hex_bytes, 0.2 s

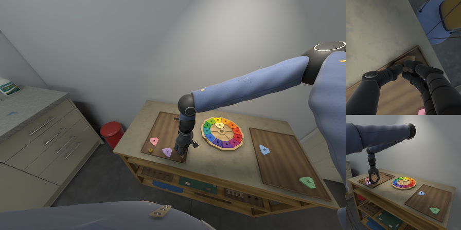R 63 662 361, 0 100 1, -77 0 -64, 0, tips 0 -12 176, 15 10 178, -15 7 177. Base. Camera 707, 0 70 71, 100 0 0

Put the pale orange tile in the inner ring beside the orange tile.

80A7F6719800800800FFF800800800800800800800800800800800800
